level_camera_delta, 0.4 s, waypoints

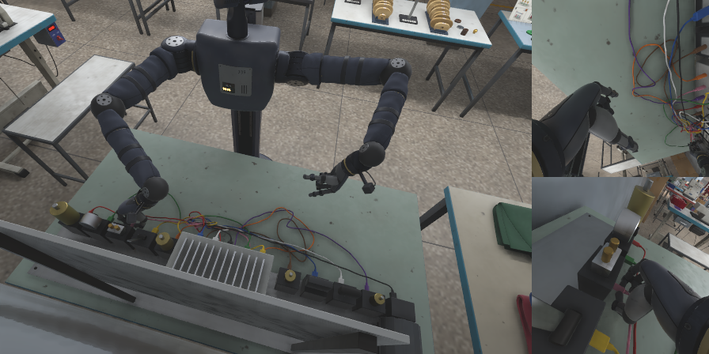R -409 837 357, -6 96 -26, -97 0 22, 0, tips 19 35 105, 19 56 107, 7 45 63, -10 43 56, -22 42 50. L 185 708 458, -94 34 3, -34 -94 1, 71, tips 15 12 123, 15 -105 124, 7 -43 74, -10 -40 66, -22 -39 60. Base. Camera 862, 4 82 57, 100 -5 0

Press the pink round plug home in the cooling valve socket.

R500499504500500500499t503518489i504484490m500500500r500500500l500500500 L500500501500500500499t500500500i500499499m500500500r500501500l500500500 B500500500
